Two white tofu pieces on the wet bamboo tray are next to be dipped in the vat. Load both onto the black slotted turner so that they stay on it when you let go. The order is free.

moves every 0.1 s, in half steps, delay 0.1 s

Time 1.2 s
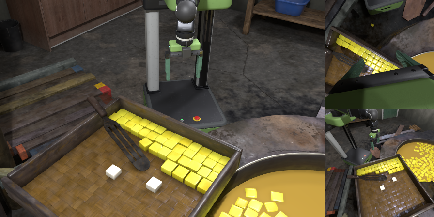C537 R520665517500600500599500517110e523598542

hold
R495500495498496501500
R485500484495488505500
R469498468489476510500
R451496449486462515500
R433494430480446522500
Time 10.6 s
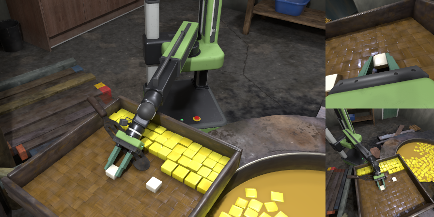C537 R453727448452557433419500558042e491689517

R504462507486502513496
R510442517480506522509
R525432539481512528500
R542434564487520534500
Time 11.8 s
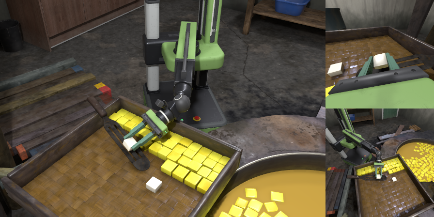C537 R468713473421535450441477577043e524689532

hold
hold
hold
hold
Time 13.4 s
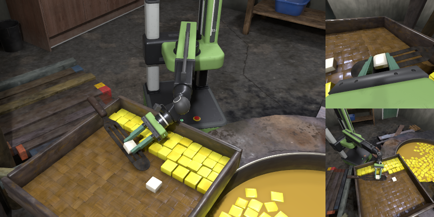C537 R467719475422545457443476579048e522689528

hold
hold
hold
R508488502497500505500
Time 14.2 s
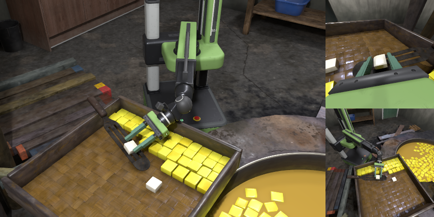C537 R469717475420541455443476579052e525689530

R596496437487478493500
R589518398490472483500
R577526379491470477510
R565526370492468475500
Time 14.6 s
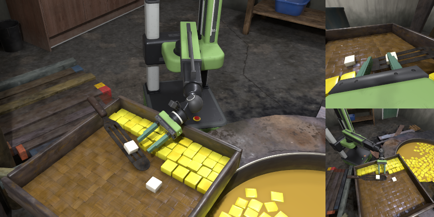C537 R483714468426537444436482574052e534689530

R553522371492468475500
R541516386491470479500
R529510406494476484500
R518506434495482488500
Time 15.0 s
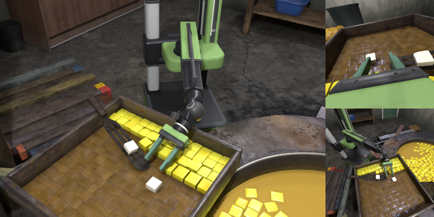C537 R492718448441543432423494563062e533689519

R511504457
R504502476497494495500
hold
hold
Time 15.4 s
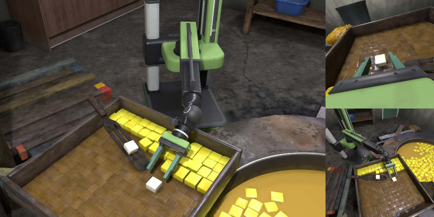C537 R495719439448544427418499557062e530689513

hold
hold
R494508492502500499500
R486516482507500496497
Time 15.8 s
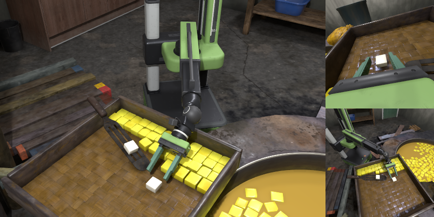C537 R495719438449544426418500557062e530689513

R480532472513500491509
R479542470517500488500
R483542475517500488497
R489536485515500489496
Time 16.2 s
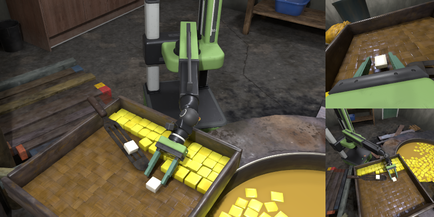C537 R492723435451550429418500557061e527689508

hold
R499512498505500497497
hold
R500502500502500500497
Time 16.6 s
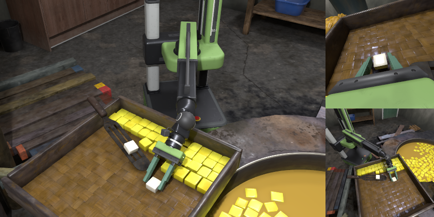C537 R491727433453556432418500557054e524689504

R500502500
R500500500500500500497
hold
R500500500500500500497
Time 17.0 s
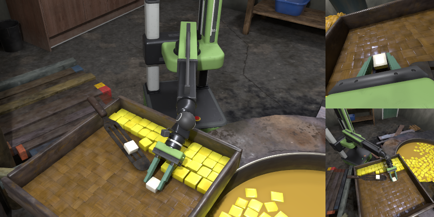C537 R491727433453557432418500557048e524689503

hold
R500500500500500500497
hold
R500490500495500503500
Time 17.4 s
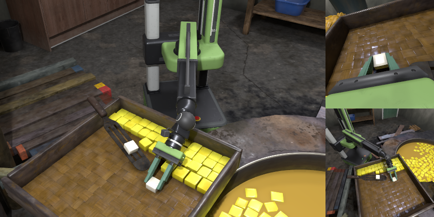C537 R491727433453557432418500557043e524689503

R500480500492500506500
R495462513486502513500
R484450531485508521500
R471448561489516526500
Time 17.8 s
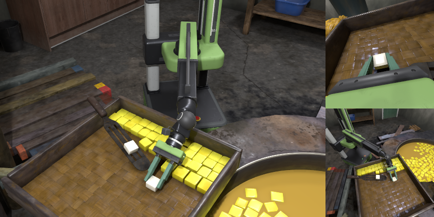C537 R490724434450552430418499557043e526689507

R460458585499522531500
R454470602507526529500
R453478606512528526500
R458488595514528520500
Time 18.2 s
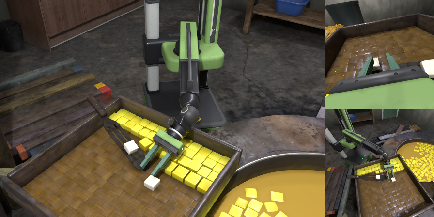C537 R485718445438543435425489565043e528689514

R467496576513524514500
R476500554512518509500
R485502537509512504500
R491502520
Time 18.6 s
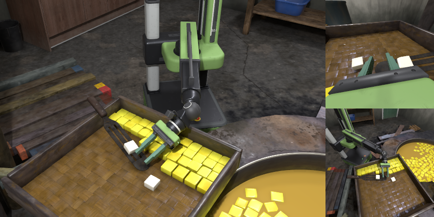C537 R479717459426541447436477573042e530689520

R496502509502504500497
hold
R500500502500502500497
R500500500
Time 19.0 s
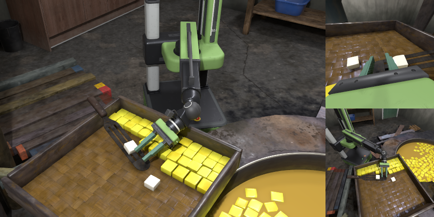C537 R478717461424541450438476574036e530689520

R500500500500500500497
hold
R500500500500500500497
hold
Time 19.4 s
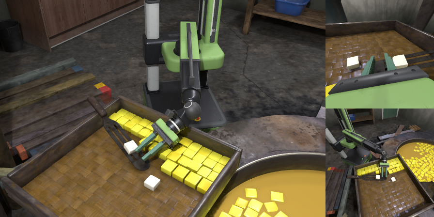C537 R478717461424541450438476574033e530689520

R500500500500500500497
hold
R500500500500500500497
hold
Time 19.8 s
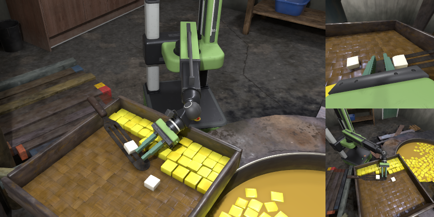C537 R478717461424541450438476574024e530689520

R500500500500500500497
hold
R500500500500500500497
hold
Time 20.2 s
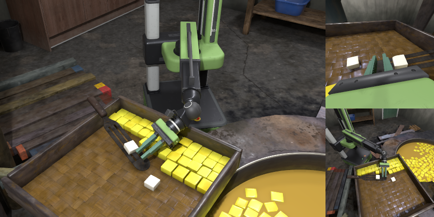C537 R478717461424541450438476574021e530689520

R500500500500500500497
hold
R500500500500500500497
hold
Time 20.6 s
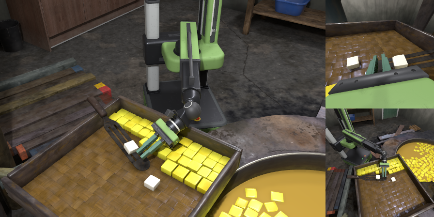C537 R478717461424542450438476574015e530689520

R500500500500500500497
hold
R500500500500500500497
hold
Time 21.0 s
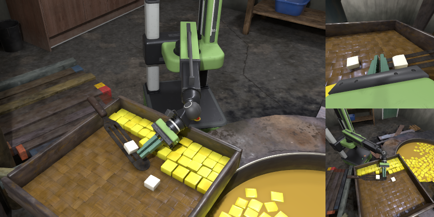C537 R478717461424542450438476574008e530689520

R503500495500498500540
R510502486499494498540
R522506470496488493540
R535512449491480485540
